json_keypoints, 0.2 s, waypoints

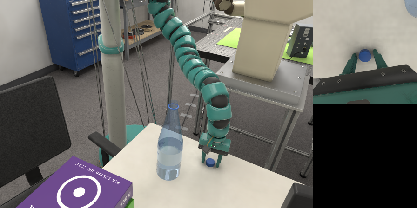R 198 -793 13, 0 0 -100, -82 57 0, 47. Camera -199 -1419 746, 21 81 -55, 97 -23 3
{"arm": {"points": [197.7, -793.1, 133.4, 225.3, -812.1, 13.4, 170.1, -773.5, 13.5]}}

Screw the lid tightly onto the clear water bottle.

{"arm": {"points": [197.4, -791.3, 134.4, 208.7, -798.8, 14.4, 186.2, -783.1, 14.4]}}
